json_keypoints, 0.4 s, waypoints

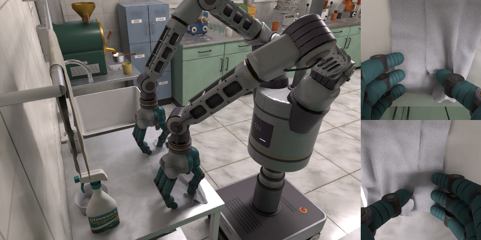R 707 -186 889, -2 0 -100, 100 -2 -2, 41, tips 0 -37 232, 37 32 234, 0 32 234, -37 33 234. L 717 176 890, -1 0 -100, -100 -1 1, 61, tips 0 45 232, 37 -45 235, 0 -45 235, -37 -46 235. Camera 1034 856 1695, -36 -78 -52, -91 42 0
{"right": {"points": [709.9, -186.2, 1009.1, 677.0, -185.6, 889.8, 737.5, -187.1, 888.4], "thumb": [0.0, -36.5, 231.9], "index": [36.8, 32.3, 233.9], "middle": [0.0, 32.3, 233.9], "ring": [-36.8, 32.7, 233.8]}, "left": {"points": [718.6, 176.2, 1009.8, 676.6, 175.9, 890.3, 758.0, 177.0, 889.4], "thumb": [0.0, 44.8, 231.7], "index": [36.8, -45.2, 234.7], "middle": [0.0, -44.9, 234.7], "ring": [-36.8, -46.3, 234.7]}}

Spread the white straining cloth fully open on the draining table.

{"right": {"points": [705.3, -186.0, 1003.0, 656.5, -184.8, 884.8, 745.4, -186.9, 881.5], "thumb": [0.0, -48.8, 232.1], "index": [36.9, 49.3, 235.3], "middle": [0.0, 49.4, 235.4], "ring": [-36.9, 48.7, 235.3]}, "left": {"points": [717.1, 175.6, 1001.7, 662.3, 175.4, 883.6, 763.6, 176.8, 880.1], "thumb": [0.0, 52.8, 231.7], "index": [36.9, -58.7, 234.6], "middle": [0.0, -59.3, 234.6], "ring": [-36.9, -56.8, 234.6]}}
